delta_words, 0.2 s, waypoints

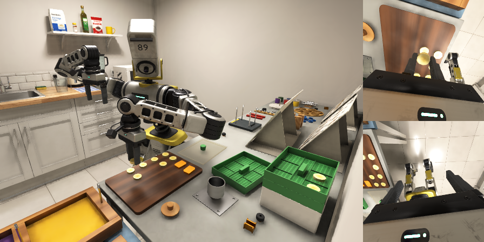R -400 224 896, 0 100 0, -83 0 55, 110. L -175 382 623, 1 100 -1, -72 2 69, 32. Base. Camera 486, 0 35 94, 100 0 0

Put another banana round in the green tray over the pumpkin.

L right 45 up 14 near 4 tipright 1 close 6 B500500500
